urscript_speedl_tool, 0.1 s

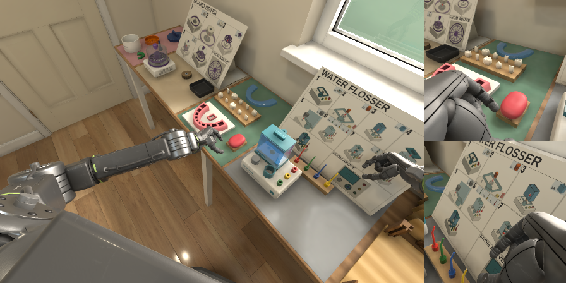R 424 509 282, -46 87 19, 40 0 92, 12, tips 12 22 105, 12 57 106, 5 37 62, -9 34 55, -18 32 50. L 28 573 417, 64 77 -1, 0 -1 -100, 24, tips 13 -14 104, 13 -64 105, 5 -37 62, -8 -34 55, -18 -33 50. Base. Camera 684, 0 80 60, 100 0 0

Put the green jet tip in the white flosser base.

speedl(in_tool([0.094, 0.064, 0.124, 0.20, -0.40, -0.21]), a=5) # right
rq_move(218) # right
set_thumb([0.000, 0.000, 0.000]) # right
set_index([0.000, 0.000, 0.000]) # right
set_middle([0.000, 0.000, 0.000]) # right
set_ring([0.000, 0.000, 0.000]) # right
set_little([0.000, 0.000, 0.000]) # right
speedl(in_tool([0.000, 0.000, 0.000, 0.00, 0.00, 0.00]), a=5) # left
rq_move(179) # left
set_thumb([0.000, 0.000, 0.000]) # left
set_index([0.000, 0.000, 0.000]) # left
set_middle([0.000, 0.000, 0.000]) # left
set_ring([0.000, 0.000, 0.000]) # left
set_little([0.000, 0.000, 0.000]) # left
set_base([0.000, 0.000, 0.00])
